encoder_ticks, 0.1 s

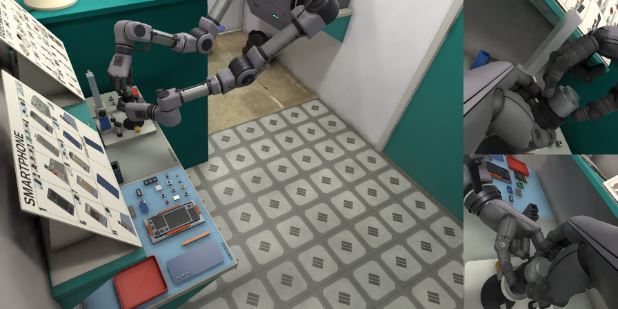R joints 38 -6 81 18 -89 -36, 644 -152 1050, 2 0 -100, 73 68 1, 35, tips 15 22 124, 23 72 126, 5 72 126, -11 40 64, -27 37 57. L joints 42 -17 39 71 -46 -10, 648 -146 1008, -12 -97 -23, -99 13 -2, 37, tips 15 -21 124, 23 -73 125, 5 -73 125, -12 -43 56, -28 -40 51. Torso joints 569. Base. Camera 977 945 1857, -43 -53 -73, -81 59 5
2484,1975,2966,2248,1040,1638,35,15,22,124,23,72,126,5,72,126,-11,40,64,-27,37,57,2524,1859,2497,2860,1520,1932,37,15,-21,124,23,-73,125,5,-73,125,-12,-43,56,-28,-40,51,569,0,0,2048

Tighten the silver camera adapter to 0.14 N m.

2557,2020,2857,2405,962,1419,44,15,18,124,23,77,125,5,77,125,-11,40,65,-27,37,58,2525,1860,2494,2861,1520,1930,23,17,-51,115,23,-61,123,5,-57,120,-12,-43,56,-28,-40,51,569,0,0,2048
